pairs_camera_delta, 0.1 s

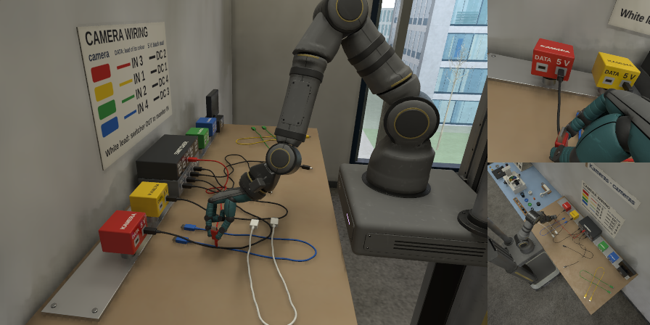R -62 151 712, -25 97 -4, -86 -21 46, 1, tips 12 30 104, 13 49 105, 6 37 53. Base. Camera 495, 1 -91 -41

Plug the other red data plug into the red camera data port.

position x=-13 y=+30 z=-11 rotation rx=+0.1 ry=-0.5 rz=-0.1 grip=-1 thumb thumb_x=+4 thumb_y=+11 thumb_z=-4 index index_x=+2 index_y=-12 index_z=-4 middle middle_x=+0 middle_y=+1 middle_z=-1 | base forward=+0 left=+0 turn_left=+0.0
